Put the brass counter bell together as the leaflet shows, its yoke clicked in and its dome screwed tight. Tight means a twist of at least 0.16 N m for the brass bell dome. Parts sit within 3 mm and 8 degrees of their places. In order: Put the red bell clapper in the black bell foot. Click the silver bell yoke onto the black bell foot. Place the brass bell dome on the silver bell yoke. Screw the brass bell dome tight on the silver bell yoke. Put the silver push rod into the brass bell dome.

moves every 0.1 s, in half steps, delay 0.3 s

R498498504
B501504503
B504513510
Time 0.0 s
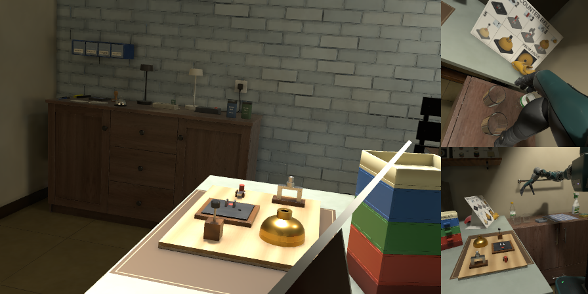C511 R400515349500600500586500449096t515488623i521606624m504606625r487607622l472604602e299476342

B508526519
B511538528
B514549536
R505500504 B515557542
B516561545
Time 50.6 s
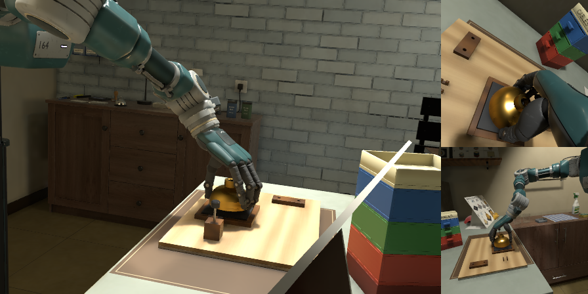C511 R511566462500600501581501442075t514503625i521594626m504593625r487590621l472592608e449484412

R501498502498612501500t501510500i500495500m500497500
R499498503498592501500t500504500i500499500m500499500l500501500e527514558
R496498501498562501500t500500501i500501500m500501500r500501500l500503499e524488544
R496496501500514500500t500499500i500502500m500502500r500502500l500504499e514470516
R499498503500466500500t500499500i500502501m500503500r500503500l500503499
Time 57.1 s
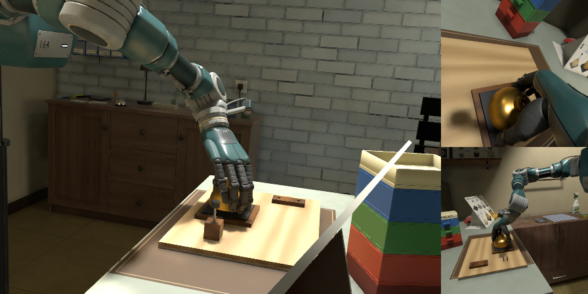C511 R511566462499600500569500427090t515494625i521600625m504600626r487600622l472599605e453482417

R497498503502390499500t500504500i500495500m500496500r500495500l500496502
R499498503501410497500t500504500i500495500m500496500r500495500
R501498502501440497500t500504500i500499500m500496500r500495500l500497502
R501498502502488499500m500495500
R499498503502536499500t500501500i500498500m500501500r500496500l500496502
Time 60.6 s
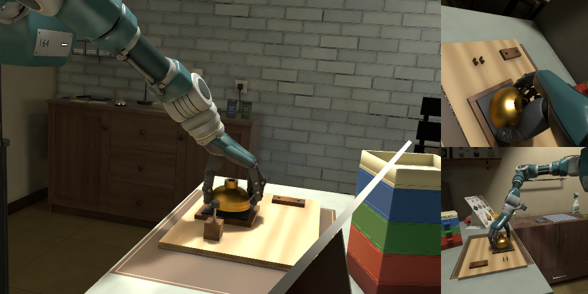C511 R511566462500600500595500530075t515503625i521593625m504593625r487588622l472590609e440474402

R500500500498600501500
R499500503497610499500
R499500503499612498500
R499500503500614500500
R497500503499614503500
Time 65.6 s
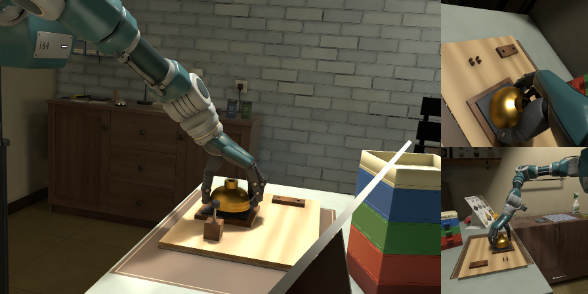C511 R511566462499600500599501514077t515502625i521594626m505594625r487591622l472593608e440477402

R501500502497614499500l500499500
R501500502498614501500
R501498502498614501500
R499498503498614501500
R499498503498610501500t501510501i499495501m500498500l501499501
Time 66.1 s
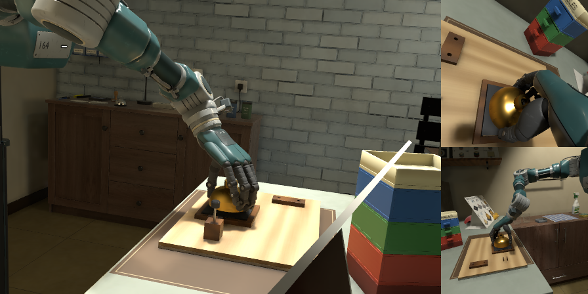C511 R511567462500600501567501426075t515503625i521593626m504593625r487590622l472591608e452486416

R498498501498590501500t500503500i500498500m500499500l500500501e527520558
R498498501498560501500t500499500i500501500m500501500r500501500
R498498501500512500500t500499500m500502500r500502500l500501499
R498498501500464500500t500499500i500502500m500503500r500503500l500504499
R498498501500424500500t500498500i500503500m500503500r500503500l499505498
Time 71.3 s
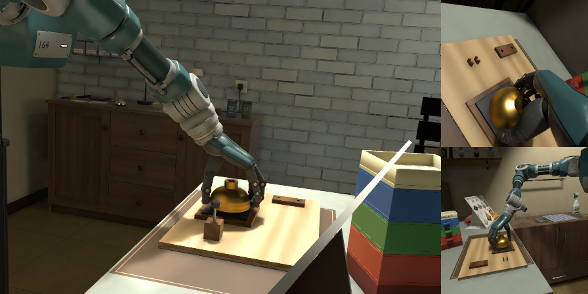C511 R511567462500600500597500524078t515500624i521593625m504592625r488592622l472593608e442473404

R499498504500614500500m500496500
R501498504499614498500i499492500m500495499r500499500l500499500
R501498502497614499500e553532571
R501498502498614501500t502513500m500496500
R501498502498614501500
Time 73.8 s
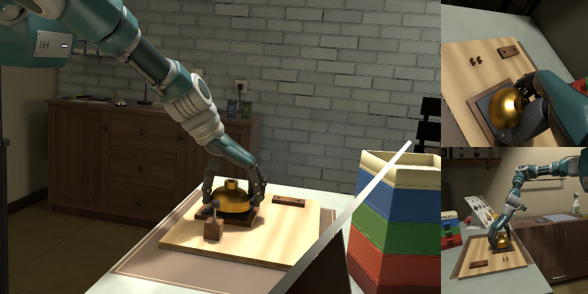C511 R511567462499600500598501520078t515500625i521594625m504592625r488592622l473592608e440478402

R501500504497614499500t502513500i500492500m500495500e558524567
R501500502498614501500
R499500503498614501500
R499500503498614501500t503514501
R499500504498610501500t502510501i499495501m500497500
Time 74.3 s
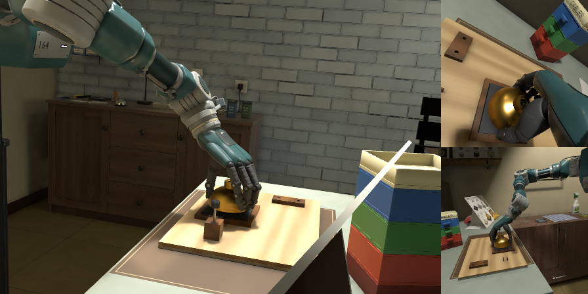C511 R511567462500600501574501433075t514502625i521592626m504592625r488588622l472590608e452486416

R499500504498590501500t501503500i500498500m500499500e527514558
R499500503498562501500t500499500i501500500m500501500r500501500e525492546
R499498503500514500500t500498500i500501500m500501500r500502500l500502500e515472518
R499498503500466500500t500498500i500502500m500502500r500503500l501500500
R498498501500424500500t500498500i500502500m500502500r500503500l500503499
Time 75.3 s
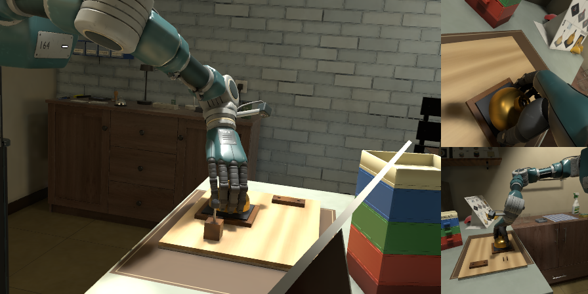C511 R511567462500600500544500410087t514496624i521598625m504597625r487595622l472596607e456483421

R499498503502388499500t500505500i500495500m500495500r500492500
R499498503502392499500t500505500i500495500m500495500r500496500l500494503
R498498501501410497500t500504500i500495500m500495500r500496500l500496502
R501496502501436497500t500501500i500499500m501500500r500497500e481490483
R501496502502466499500t500504500i500497500m500499500r500495500l500497501
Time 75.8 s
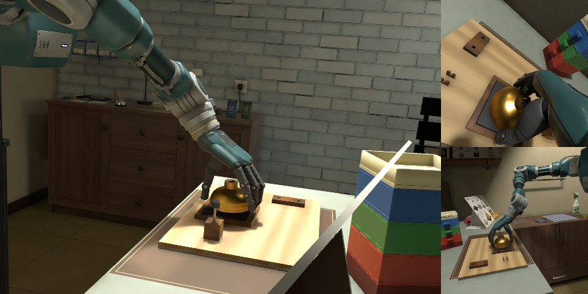C511 R511567462499600500600501491083t515498625i521596625m504596625r487595622l472597606e444475405

Rt500509501i500495501m500498500
Rt500515501i499491501m500495500r500497500l500497501
hold
R501500502t500513500r500498500
Ri500491500
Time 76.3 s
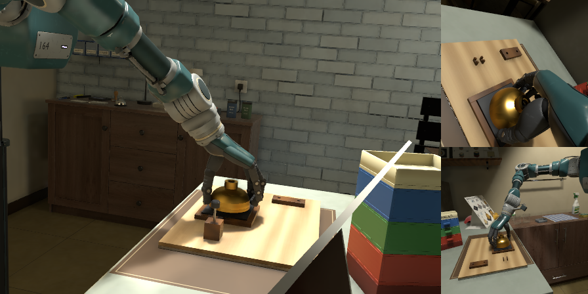C511 R511566463500600500595500531075t515503625i521593626m504593625r488589622l472591609e441473403

R501500502500510500500
R501502502500532500500
R501502502500558500500
R500502500498584501500
R500500500498598501500
R501500502497604499500
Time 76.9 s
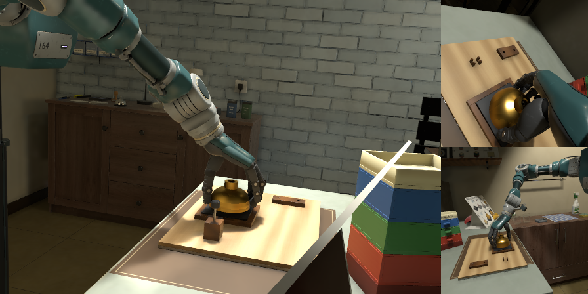C511 R511567463499600501600501509075t515502625i522592625m504592625r488588622l472590609e441477403

R499500503497604499500
R498500501498604501500
R498500501500598500500
R496500501498584501500t501515500i499493501
R496500501498564501500
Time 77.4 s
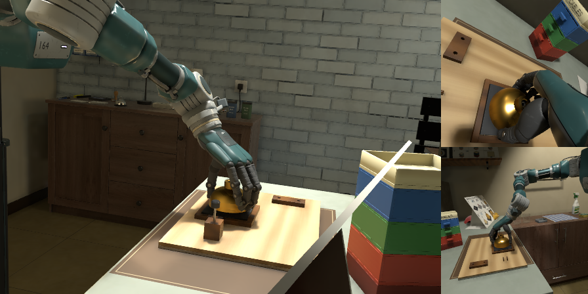C511 R511567462500600501574500433075t515502625i522592625m504592625r488588622l472590609e452487416

R496500501498546501500
R496500501500536500500
R496500501500534500500
R498500501500532500500
R499500503498532501500e511502524
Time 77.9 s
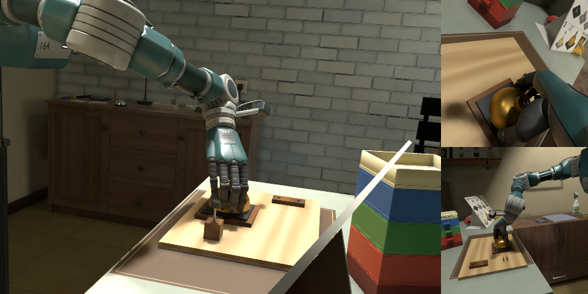C511 R511567462500600500520500402075t516503625i522592626m504593625r488588622l472590609e457493426

R496502501500532500500t500507500i499496500m500498500e516492526
R498502501500532500500t501500500i500501500m501500500e515486524
R498500501501512502500t500499500m500501500r500501500l500501500
R499500503500478500500t500499500i500502500m500502500r500502500l500502500
R498500501500440500500t500499500i500502500m500503500r500503500l500503499
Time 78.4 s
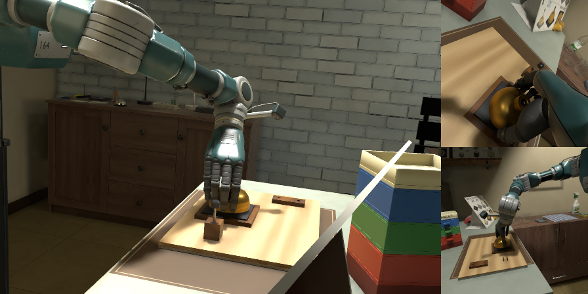C511 R511567462501600500490500401076t516502624i522592625m504593625r488588622l472590609e460492432

R499498503500410500500t499498500i500503500m500503500r500504500
R499496503500394500500t499493500i500506500m500506500r500511500l500508497
R497498503500388500500t499494500l500508496
R497498503500388500500i499502500
R499498503502388499500
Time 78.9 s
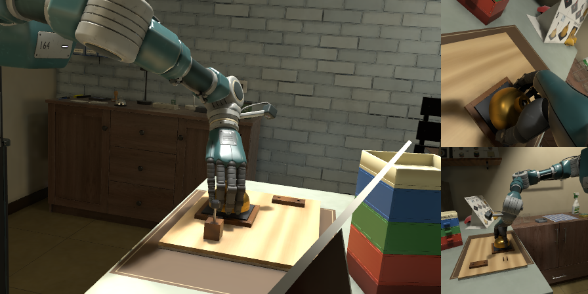C511 R511567462500600500543500410086t516497624i522598626m504597625r487595622l472594607e456486423

R499496504502386499500t499506500i499495500m500495500r500495500l500496502
R499496503501386497500r500491500
R499498503501400497500i500496500m500495500r500496500
R499498503502422499500t500505500i500496500m500495500r500496500
R501498504502458499500t500505500i500496500m500495500r500496500l500495501e487498488
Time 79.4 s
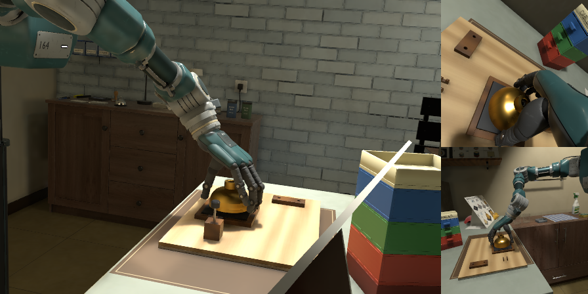C511 R511567462499600500600501492083t515498624i521596626m504596625r488595622l473594608e444477406

R501496504502502499500t500505500i500501500m500501500
R498498501500530500500t500503500i501500500m500501500r500497500l500499500
R499498503499538498500t501508501i500496501m500498500
R501498504499538498500t501513501i500492501m500495500
R501500504500538500500t502515501
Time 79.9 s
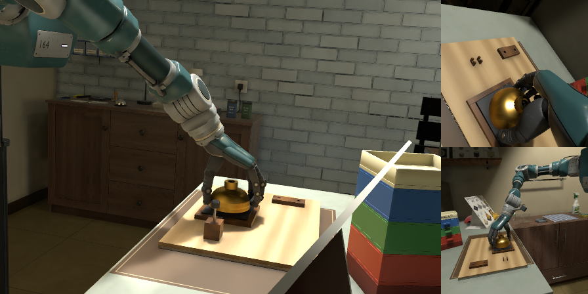C511 R511567462499600500599501517078t514502624i521595625m504594625r488590622l473589609e440477402

R501500504500538500500t502515500i500493500m500496500
R499500503500538500500
R501500502500538500500
R501500502500538500500
R501500502499538498500
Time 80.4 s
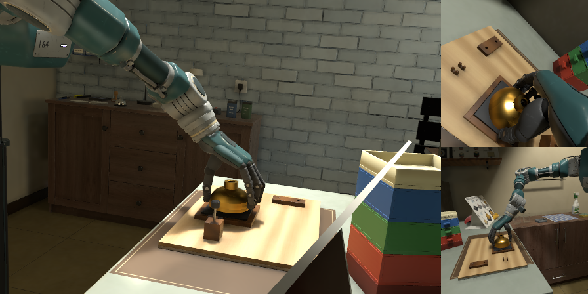C511 R511567462500600500598500483074t514503625i521593626m504593625r488589622l473590608e443482405

R501500502497538499500
R501500502498538501500
R501500502500538500500
R500500500500534500500t506514501i498493501
R500500500500524500500t508514501
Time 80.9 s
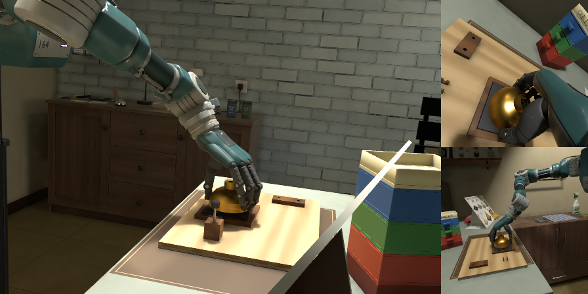C511 R511567462500600500587500451074t511504624i522593625m504593625r488589622l473590608e447485410

R499498503500490500500
hold
hold
hold
hold
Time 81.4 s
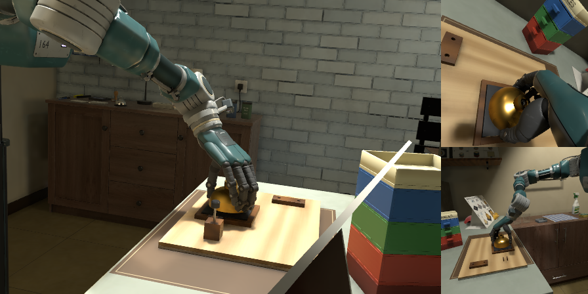C511 R511567462500600501583501444074t514504625i521593626m504592625r488589622l473590608e448486411

Rt502508500i500496500m500498500
R499498504t500501500i500499500m500499500
Rt500499500i500501500m500501500r500501500l500501500
Rt501499500i500502500m500502500r500502500
Rt501498500i500502500m500503500r500503500l500502499
R499498503t501497500i500502500m500503500r500504500l500503499
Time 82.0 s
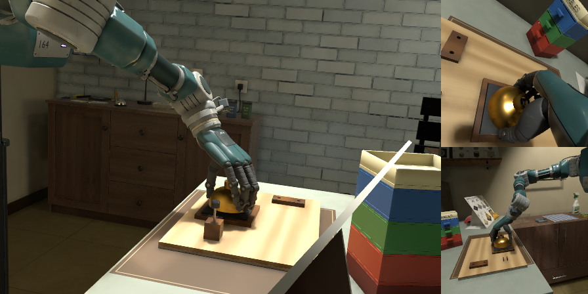C511 R511567462500600501583501444077t514502625i521595626m503593625r488589622l473591608e448486411

Rt500491500i500506500m501508500r500512500l500509496
Rt500490499m501509500r500513500l500511495
Rt500493499i500505499
hold
Rl499501499
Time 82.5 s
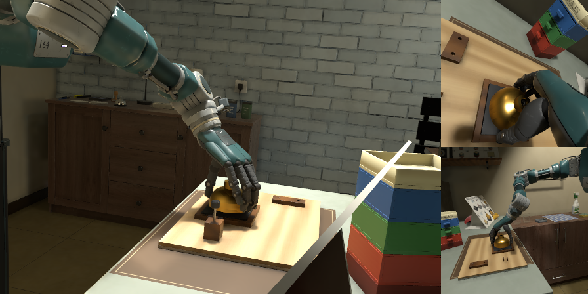C511 R511566463500600501583501445094t515493624i521602625m504602626r487602622l473599605e448486411

R496498501t500499500
hold
hold
R499500503
hold
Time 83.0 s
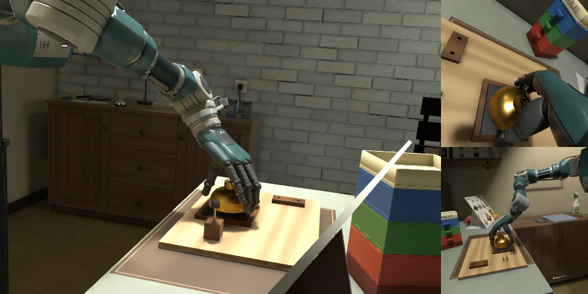C511 R511566462500600501583501444096t515489623i521604625m504604626r487605622l472603603e448486411

R499492503
R499480503
R499460503t500507501i500492501m500495500r500496499l500498502
R497442503t500513501i500486501m500489500r500490499l501493504
R496428499t500513501i500487500m500489500r500489500
R495420491i500490500m500488500r500488500l501494503
R492434471i500489500m500488500r500488500l500492503
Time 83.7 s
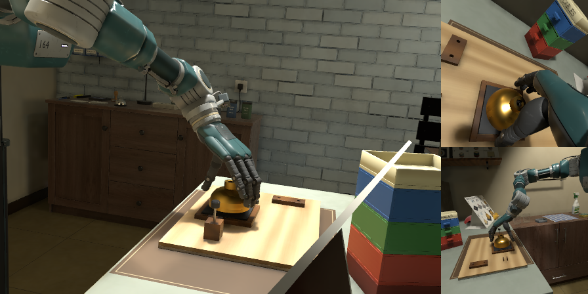C511 R511559462500600501583500444087t515495624i521595626m504599626r488599621l472601604e447482410

R485466440t500502498i500488500m500488500r500488500l500490503
R481496417t500507499i500489500m500488500r500488500l500490502
R480516407499500498500t500510500i500495500m500488500r500488500l500489500
R479524416t500511500i500495500m500495500r500495500l500489500
R482524430t500511500m500496500r500496500l500496500
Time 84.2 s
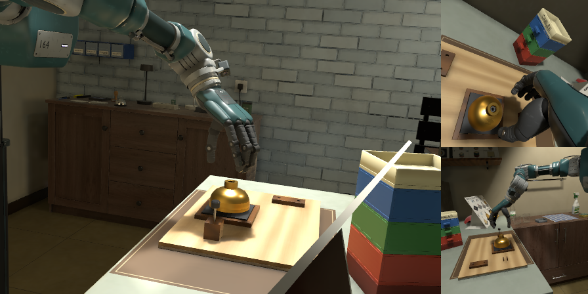C511 R508546450500600501583500444056t515507624i521577626m504579626r488580622l473586610e438474400

R486520450t500500499l500496500
R491516467t500504499i500495499m500496499
R493510481t500503500i500499500m500499500
R495504493t500504500i500499500m500499500
Rt500508499i500497499m500499499
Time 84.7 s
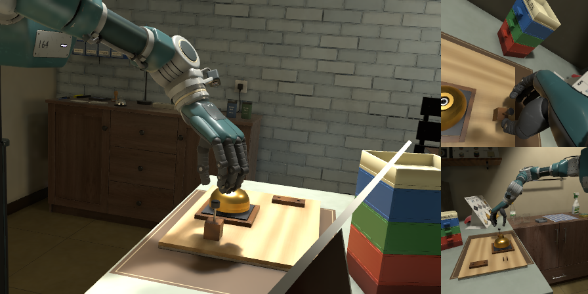C511 R504552434501600501583500445039t515517624i521571626m504572626r488572622l473576609e426477392

Rt499500500i500501500m500501500
Rt500500501
Rt500498501
hold
R499498504i500501500
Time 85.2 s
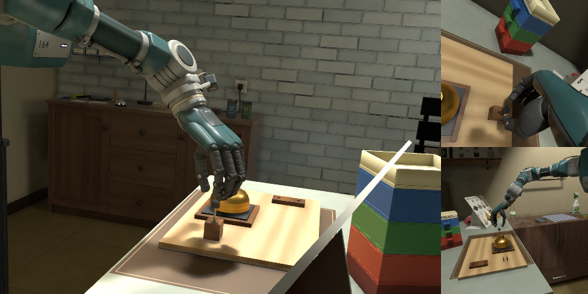C511 R504553432501600500583500444032t515523624i521569625m504570625r488572622l473574609e425477392

hold
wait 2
R498506501t500502500r500497500l500496500
R500514500t500506499i500498500m500499500
R501520502t500503500m500498500r500498500l500499500
R501520504t500502500i500499500m500499500r500496500l500496500
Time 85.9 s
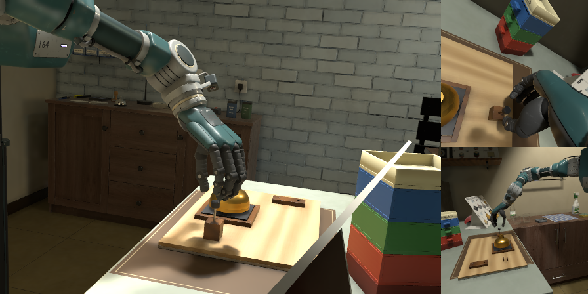C511 R504553432501600500583500444034t515522625i521571625m504571625r488572622l473574609e425477392

R499516503t500505499i500497499m500498499r500496500
R499510503t500504500i500495500m500495500r500496500l500496500
Rt500503500i500496500r500495500l500495500
Rt500502501i500497501m500496501r500495500l500495500
Rt500503500i500496500m500495500r500495500l500495500
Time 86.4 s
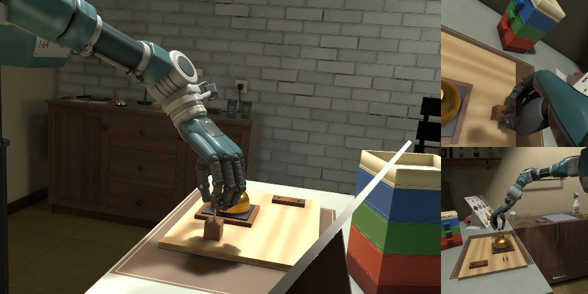C511 R504558432501600500583500444023t515529624i521567625m504568625r488565622l472567609e426479392

Rt500504500i500495500m500495500r500495500l500495500
Rt500505500i500494500m500494500r500495500l500494500
Ri500495500m500495500r500495500l500494500
Rt500499500i500494500m500494500r500495500l500494500
Rt500504499i500498499m500499499r500498500l500499500
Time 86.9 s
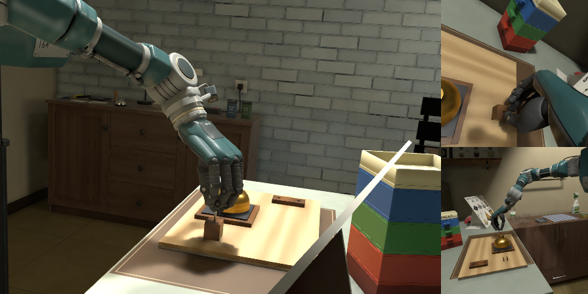C511 R504558432501600500583500444013t515533624i521561625m504561626r488558622l472560609e426479392

Rt501510497i500498499
Rt501514496i500498499m500500499
Rt501511496i500496498m500497498
Rt500510497i500494498m500495498r500499500l500499500
hold
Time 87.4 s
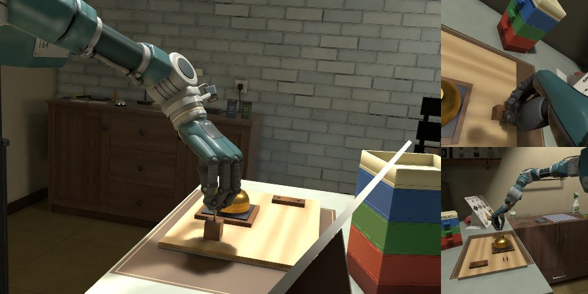C511 R504558432501600500583500444009t515535624i521559626m504559626r488554622l472556609e426479392

R498498501i499494498
hold
hold
Rt500507498i500496499m500497499
R499496503
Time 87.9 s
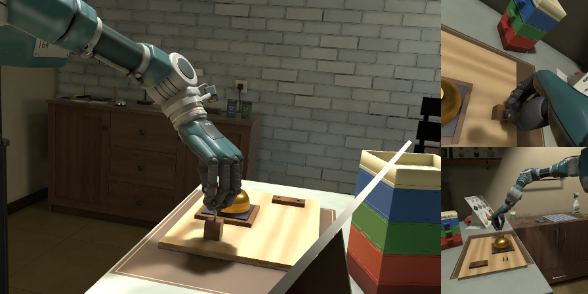C511 R504558432501600501583500444008t515535624i521558625m504559625r488553622l472555609e426479392

R499490503
R499474503e497482497
R498454501
R499434504
R503414508498498501500
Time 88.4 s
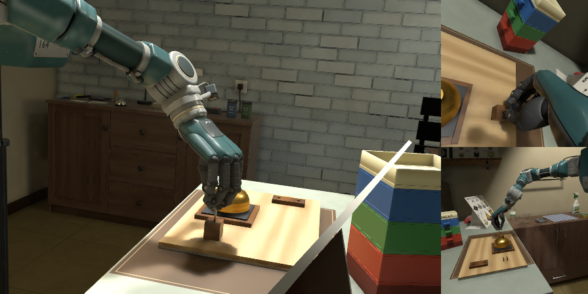C511 R504556432501600500583500444008t515535624i521558626m504559626r488553622l472555609e426478392

R509416531
R514444569
R523474600t500508498
R526492610e579492557
R522502598m501496498
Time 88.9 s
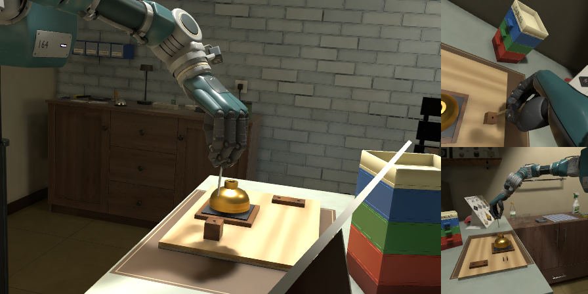C511 R506538438501600500584499445008t515535624i521558625m503559626r488553622l472555609e428470394

R515508578
R508512552
R501514527
R500510511
hold
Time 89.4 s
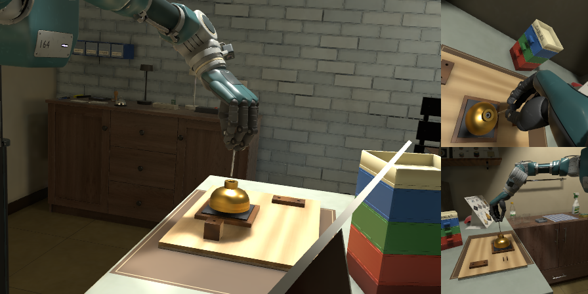C511 R512539461500600500584499445008t515536624i522558625m504559625r488553622l472555609e445470407

Ri499495498
hold
Rt501509497
R499500504
R498502507499500496500
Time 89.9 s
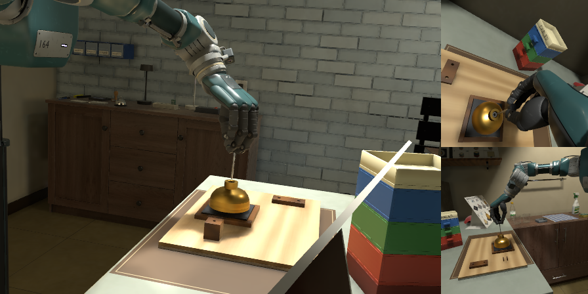C511 R512540462501600500583499445008t515535624i521558625m504559625r488553622l472555609e446471408

R497504510496500495500
R495506510
R496506508497500497500
R497506503
R497506503
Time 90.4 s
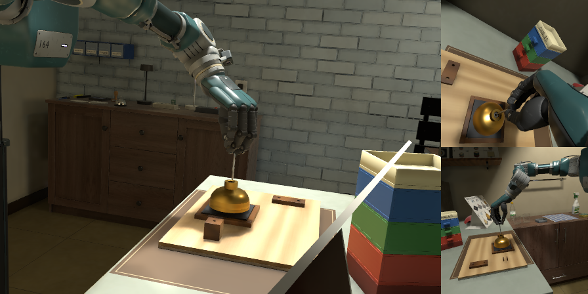C511 R512541463503600498583497445008t515536624i521558625m504559625r488553622l472555609e447471409

R499506503
R499508503
R499510503
R499512503
R499512504
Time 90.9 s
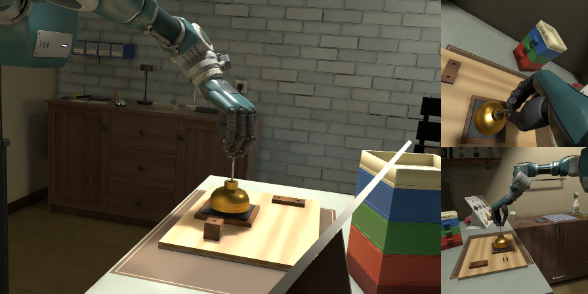C511 R511543463504600497583495445008t515536624i521558625m504559625r488553622l472555609e447473409

R499512503
R499512503
R497512503
R497510503i499494498
R499510503
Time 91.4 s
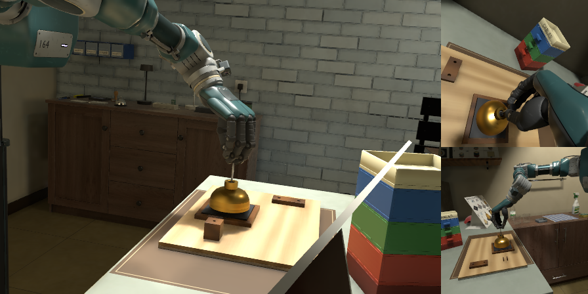C511 R512546463504600497583495445008t515536624i521558625m504559625r488553622l472555609e448474410

R499510503
R499510504
R499510504
R499510503
R499510503
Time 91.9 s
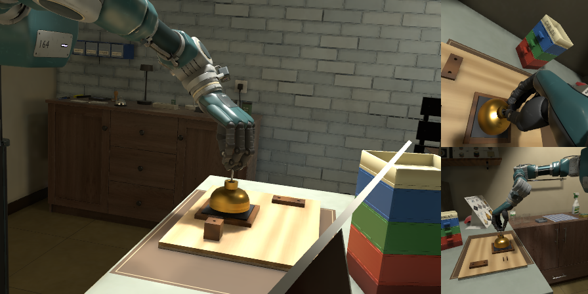C511 R512549464504600497583495445008t515536624i521558625m504559625r488553622l472555609e448476410

R499508503
R497508503
R496506501
hold
R499500503
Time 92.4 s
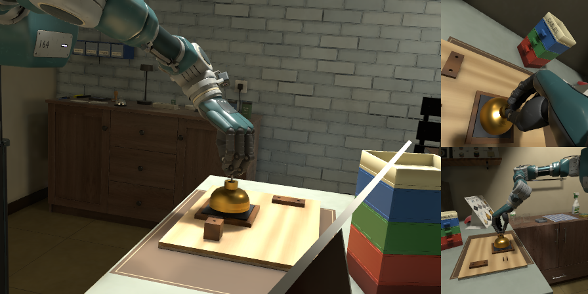C511 R511552463504600497583495445008t515536624i521558625m504559625r488553622l472555609e448478411

hold
hold
R499500503t500505498i500497499m500498499
R498502501t501500500i500499500m500499500
Rt500499500i500501500m500501500r500501500l500501500
